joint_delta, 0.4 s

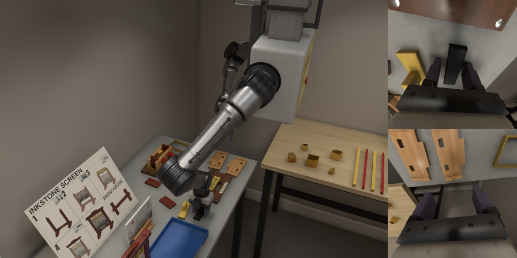R joints 64 41 -126 123 40 -63 11, 266 -184 129, 0 0 -100, 100 1 0, 78. L joints 41 47 -114 107 27 -54 -4, 219 243 14, -1 0 -100, -100 8 1, 46. Torso joints 560. Base. Camera -161 1259 1114, 32 -78 -53, -93 -38 0

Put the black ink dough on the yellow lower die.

L497501501501491498505477 B500500500
